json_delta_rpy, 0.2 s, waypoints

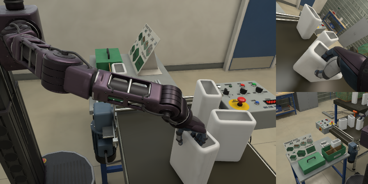R 528 -542 163, 0 0 -100, 99 12 0, 28, tips 13 19 104, 18 60 105, 3 59 105, -10 60 102, -23 63 92. Base. Camera 239 -923 621, 27 80 -54, 95 -30 3

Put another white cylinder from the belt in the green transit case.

{"arm": {"position": {"x": 0.4, "y": -0.5, "z": -10.8}, "rotation": {"roll": 0.0, "pitch": 0.0, "yaw": -0.1}, "grip": 0.18, "thumb": {"thumb_x": 0.5, "thumb_y": 8.4, "thumb_z": -2.0}, "index": {"index_x": 0.0, "index_y": -2.5, "index_z": -0.5}, "middle": {"middle_x": 0.6, "middle_y": -1.8, "middle_z": -0.5}, "ring": {"ring_x": 0.0, "ring_y": -1.7, "ring_z": 0.0}, "little": {"little_x": 0.0, "little_y": -3.3, "little_z": 0.0}}, "base": {"forward": -0.1, "left": 0.2, "turn_left": 0.0}}
